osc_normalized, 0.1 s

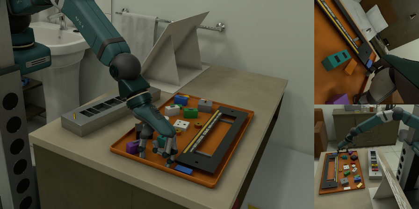R -148 -721 20, -23 0 -97, 1 -100 0, 36, tips 15 12 125, 15 81 125, 7 44 74. Base. Camera -727 -1008 475, 81 41 -43, 48 -88 6

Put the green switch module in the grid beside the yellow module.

[-0.015, 0.007, 0.000, 0.000, 0.000, 0.000, 0.25, 0.000, 0.000, 0.000, 0.000, 0.000, 0.000, 0.000, 0.000, 0.000, 0.000, 0.000, 0.000]
